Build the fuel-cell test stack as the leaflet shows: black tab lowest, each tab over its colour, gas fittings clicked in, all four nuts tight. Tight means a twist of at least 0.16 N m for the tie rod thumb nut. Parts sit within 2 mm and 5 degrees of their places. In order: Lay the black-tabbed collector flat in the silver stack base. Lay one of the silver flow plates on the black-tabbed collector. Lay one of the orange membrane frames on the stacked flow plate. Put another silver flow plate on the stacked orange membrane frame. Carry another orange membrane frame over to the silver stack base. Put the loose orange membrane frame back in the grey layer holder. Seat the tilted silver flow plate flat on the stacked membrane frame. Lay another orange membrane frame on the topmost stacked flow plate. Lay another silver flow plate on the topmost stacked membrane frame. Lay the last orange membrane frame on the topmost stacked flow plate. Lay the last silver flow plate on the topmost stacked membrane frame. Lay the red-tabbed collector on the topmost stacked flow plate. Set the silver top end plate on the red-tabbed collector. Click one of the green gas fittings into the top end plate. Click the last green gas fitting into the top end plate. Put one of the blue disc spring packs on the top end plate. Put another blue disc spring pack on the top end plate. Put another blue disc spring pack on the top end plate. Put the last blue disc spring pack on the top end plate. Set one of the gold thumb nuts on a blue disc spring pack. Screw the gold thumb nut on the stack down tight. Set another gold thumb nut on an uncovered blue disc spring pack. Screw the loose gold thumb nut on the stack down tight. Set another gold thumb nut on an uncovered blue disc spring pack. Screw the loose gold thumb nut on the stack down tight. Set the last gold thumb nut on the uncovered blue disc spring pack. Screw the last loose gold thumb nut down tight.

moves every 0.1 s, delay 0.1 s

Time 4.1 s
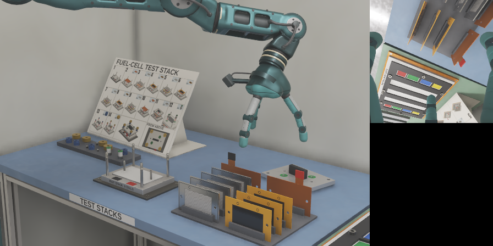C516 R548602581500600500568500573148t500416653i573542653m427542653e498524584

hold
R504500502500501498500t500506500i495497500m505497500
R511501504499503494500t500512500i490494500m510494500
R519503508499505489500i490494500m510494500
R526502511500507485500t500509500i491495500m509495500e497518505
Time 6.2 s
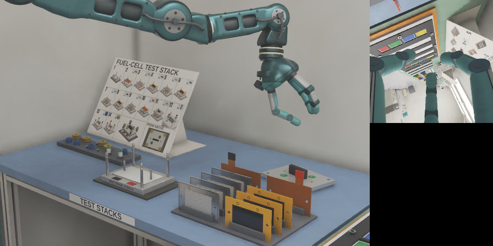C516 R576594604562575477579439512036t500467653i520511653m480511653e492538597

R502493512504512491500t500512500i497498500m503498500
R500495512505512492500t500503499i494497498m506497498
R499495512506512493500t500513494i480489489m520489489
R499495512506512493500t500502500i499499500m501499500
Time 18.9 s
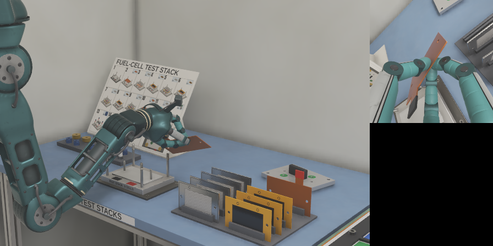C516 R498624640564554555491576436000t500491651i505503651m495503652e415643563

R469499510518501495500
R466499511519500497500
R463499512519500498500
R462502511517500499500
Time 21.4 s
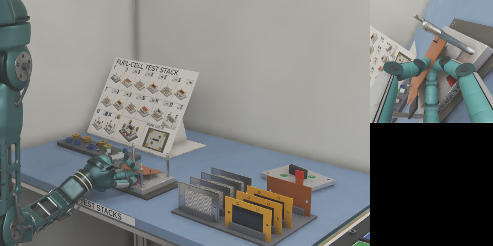C516 R465651646573520566486598485000t500491651i505503651m495503652e402642543

hold
R500500499t500520487i475486479m527484477
Rt500507496i491495494m510494494
Rt500499500i501500500m499500500
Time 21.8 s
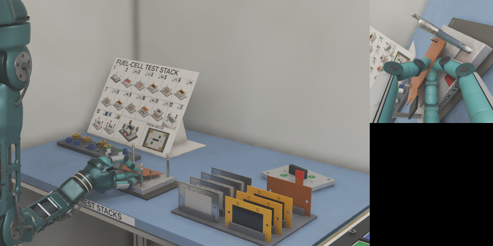C516 R465651646573520566486598485000t500490651i505503651m495503652e402642543

Rt500499500
Rt500499500i501501500m499501500
Rt500499499i501501499m499501499
Rt500498499i502501499m498501499
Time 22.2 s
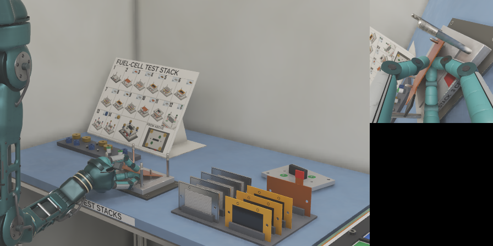C516 R465651645573520566486598485003t500487652i508504652m493504653e402642543

Rm498501499
Rm498501500
Rt500501500m498501500
R499500500t500502500m498501501
R497500496m498501501
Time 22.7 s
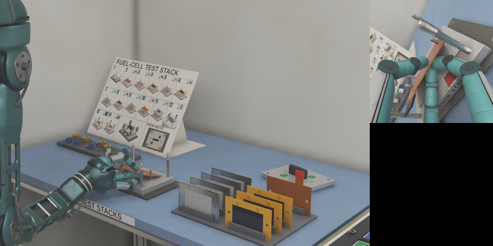C516 R465651645573520566486598486006t500486651i509505651m492505651e402642543

R495500491m498501501
R495499488
R494498488t500498500i503502500m497502500
R496492492t500495501i505503501m493504500
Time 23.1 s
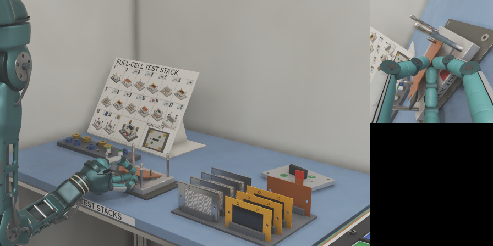C516 R463651641573520566486598485007t500488651i510506651m489506653e401642540

R499485496i505503501m492504499
R504473503t500496501i504502501m496502500
R508463509499499500500
R510457511498495498500m501499500
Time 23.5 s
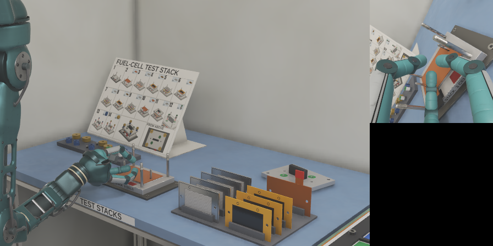C516 R463642641572520566486598485020t500483652i515508652m483510652e400641537

R511455511496490496500
R514458509492489496500
R517462506489490495500
R519472501488493496500
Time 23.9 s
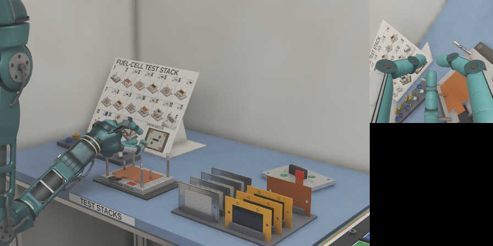C516 R469623646564523573494597475020t500482652i515509652m484509652e398642542

R522483496486497498500
R525489493485498499500
R527494490483499501500
R527497489482500502500
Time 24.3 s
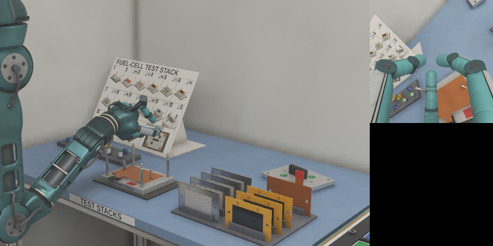C516 R479616644561536570499589454020t500482652i515509652m484509652e403643553

R526499488481500504500
R525499489481500505500
R524499490482501506500
R524499490483502507500
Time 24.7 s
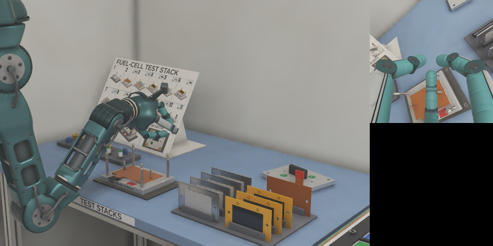C516 R492616638558560555494570429020t500482652i515509652m484509652e420642567

R524499490483503509500
R524499490484504510500
R524498491485505511500
R524498491487507512500
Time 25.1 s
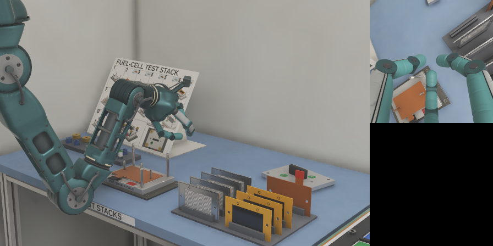C516 R501616634552577537483552416020t500482652i515509652m484509652e434636575

R525498490488508513500
R525499490489508513500
R525499490490509513500
R525498489492510514500
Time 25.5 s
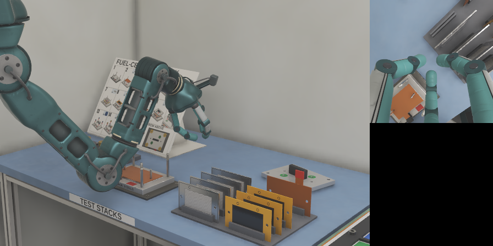C516 R514616629537592514462529412020t500482652i515509652m484509652e454623585

R526498489493510513500
R528501489493511513500
R528507489493511513500
R525517490495510511500
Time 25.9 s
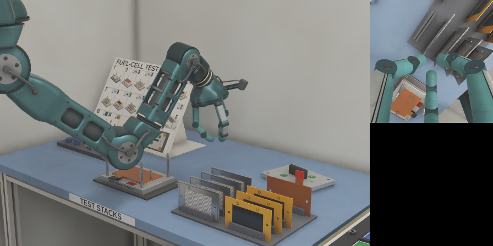C516 R524617624520598500445511417020t500482652i515509652m484509652e463613588

R519531492496509509500
R512538495498506506500
R505534499499502502500
R500524500
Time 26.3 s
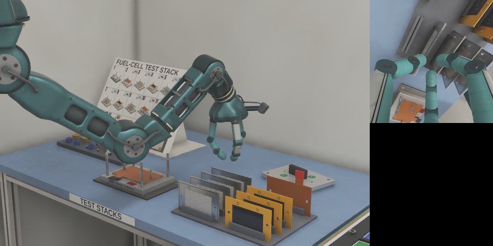C516 R531632621507600493436499423020t500482652i515509652m484509652e466610587

R499512500
hold
hold
R500507501t500502500i499499500m501499500
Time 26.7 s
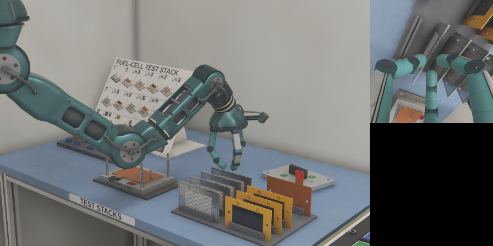C516 R531634621507599493436499423020t500482652i515509652m484509652e465612586

R500514501501501499500t500503499i498499499m503498499
R499516501t500508497i491495496m509495496
R499513500t500501500i499500500m501500500
R499508500t500505498i494497497m506497497
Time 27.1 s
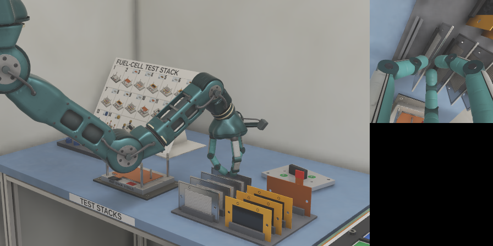C516 R531640621508599493435500424010t500487651i511506650m488507650e463614585

Rt500496502i504502503m497502503
Ri503502502
Ri502501502m498501502
Ri497498501m503498501
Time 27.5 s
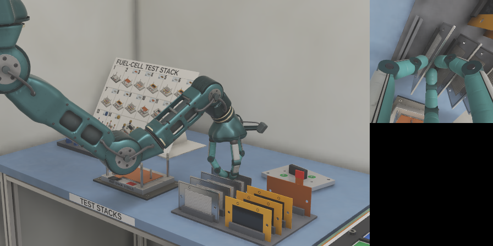C516 R531641621508599493435500424014t500484652i513507652m487507652e463615585

hold
Ri496498500m504497500
Ri495497500m505497500
Ri495497500m505497500
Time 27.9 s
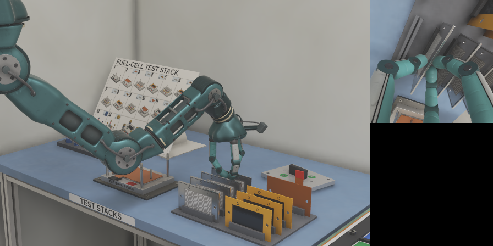C516 R531641621508599493435500424008t500484653i509505653m491505653e463615585

Ri495497500m505497500
Rt500507497i493496495m508495495
Rt500519491i479488484m522488484
Rt500505500i497498499m503498499
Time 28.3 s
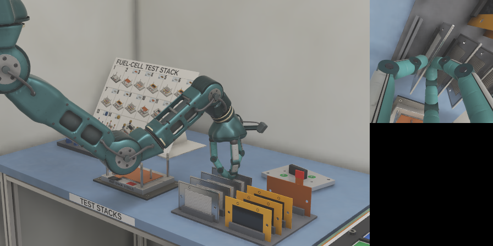C516 R531641621508599493435500424002t500486652i506504653m494503653e463615585

Rt500505497i488493493m513493492
R500500500t500515490i475486481m525485480
Rt500526481i465480466m536479465
Rt500525483m535480466
R500498500t500523485
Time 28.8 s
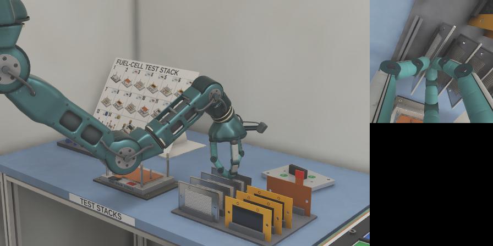C516 R531641621508599493435500424000t500489650i505503652m495503653e463615585

R500487500t500523485
R500475501500499499500
R496466502502496496500
R490462504504493492500
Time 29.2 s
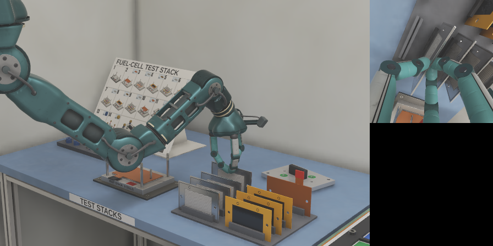C516 R531636621509599493436501423000t500490650i505503652m495503652e464613586

R483469506505491489500
R478479509505490488500
R476490511506489488500
R476496511506489488500
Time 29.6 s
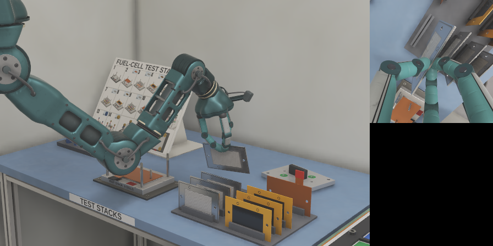C516 R524622624525597503447516416000t500490650i505503652m495503652e460617586

R476500511507491488500
R476501511508491488500
R476501510509492487500
R476501510510493488500
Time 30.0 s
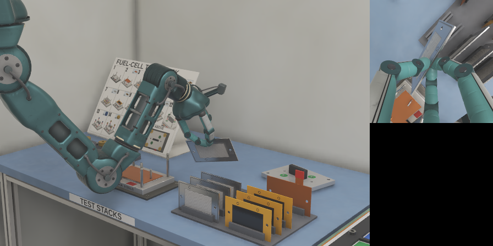C516 R513621630543588521468536413000t500490650i505503652m495503652e445630580

R476501510512493489500
R477501510513494489500
R477502510514496489500
R477502511515497490500
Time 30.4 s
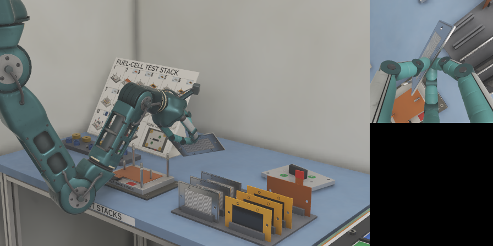C516 R502621635554574541484557419000t500490650i505503652m495503652e429639572

R477501510515498492500
R477501510516499493500
R477501511517499494500
R476501512518500494500
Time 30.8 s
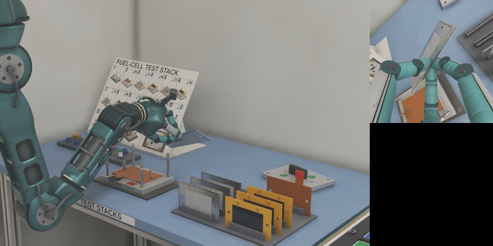C516 R492621640561555557493575435000t500490650i505503652m495503652e413643562

R474501512518501495500
R472502513518501497500
R470501515518501498500
R466502517518500499500
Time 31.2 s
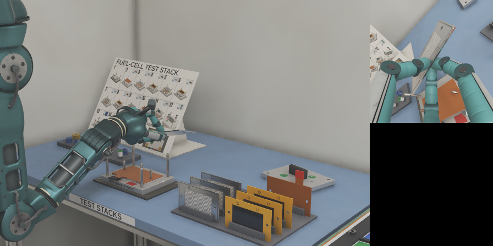C516 R480622645564535569497590457000t500490650i505503652m495503652e402643551

R462510516517501501500
R461522514515504504500
R471536505510508506500
R483545496506510505500
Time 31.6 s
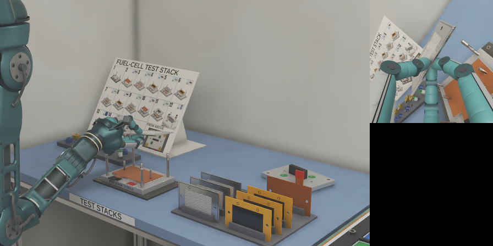C516 R464629651566521572492598480000t500490650i505503652m495503652e402643544

R491540492503507503500
R495529493
R498515496
hold
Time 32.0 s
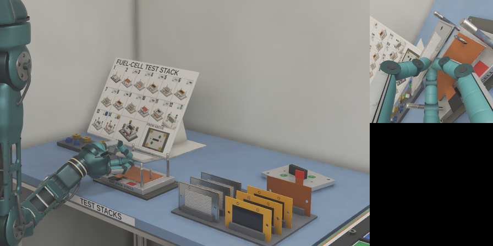C516 R460644648571520568487598484000t500490650i505503652m495503652e403642542

hold
hold
R501503500497500504500
R501507500494500507500
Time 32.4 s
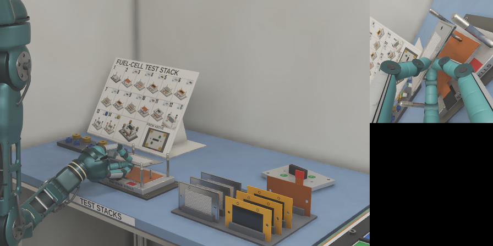C516 R460645648571522567486598484000t500490650i505503652m495503652e403642542

R500508500495500505500
R499508500498500502500
R499509500499500501500
R500508500499500501500
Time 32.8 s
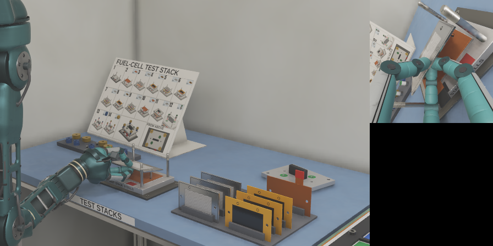C516 R460649648569530566480595478000t500490650i505503652m495503652e403642542

R500505500
hold
hold
hold
Rt500521487i469482472m531482471
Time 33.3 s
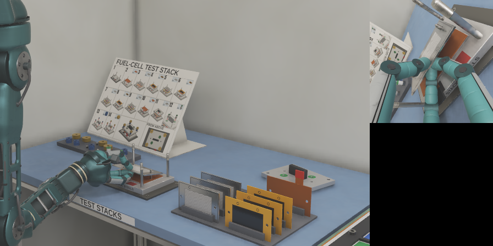C516 R460651648569531566479595477000t500490650i505503652m495503652e403642542

Rt500511494i483490486m517490486
Rt500500501i501501497m499501497
Rt500495502i508505500m492505500
hold
R500500500t500496502i507504502m493504502
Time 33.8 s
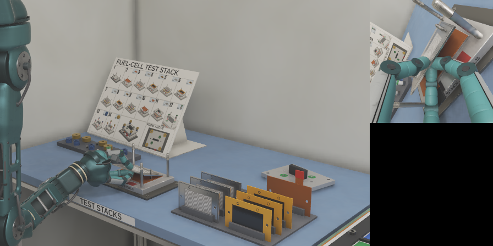C516 R460651648569531566479595477006t500486652i509505651m491505651e403642542

R498501498t500498501i503502501
R495501495m495503501
R493500492t500498499i502501500m492504501
R492499491m492505501
